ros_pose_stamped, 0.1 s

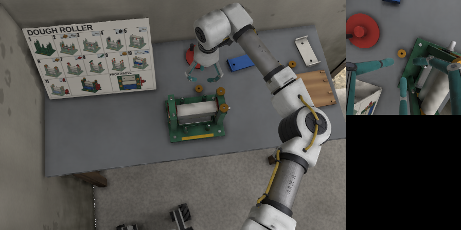R 620 -356 141, -1 0 -100, -94 34 1, 43, tips 0 -28 200, 24 14 200, -24 14 200. Base. Camera 182 -110 1179, 30 -9 -95, -30 -95 0
pose: {position: {x: 0.6202, y: -0.3560, z: 0.1412}, orientation: {x: 0.574, y: -0.819, z: -0.002, w: 0.003}}
gripper: {position: 0.0432}
thumb: {thumb_x: 0.0000, thumb_y: -0.0284, thumb_z: 0.1998}
index: {index_x: 0.0245, index_y: 0.0140, index_z: 0.1995}
middle: {middle_x: -0.0238, middle_y: 0.0136, middle_z: 0.1996}
base: {forward: 0.0000, left: 0.0000, turn_left: 0.000}

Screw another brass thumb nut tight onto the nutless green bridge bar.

pose: {position: {x: 0.6231, y: -0.3556, z: 0.0837}, orientation: {x: 0.622, y: -0.783, z: 0.001, w: 0.000}}
gripper: {position: 0.0434}
thumb: {thumb_x: 0.0000, thumb_y: -0.0283, thumb_z: 0.1998}
index: {index_x: 0.0245, index_y: 0.0141, index_z: 0.1995}
middle: {middle_x: -0.0234, middle_y: 0.0144, middle_z: 0.1994}
base: {forward: 0.0000, left: -0.0001, turn_left: 0.000}
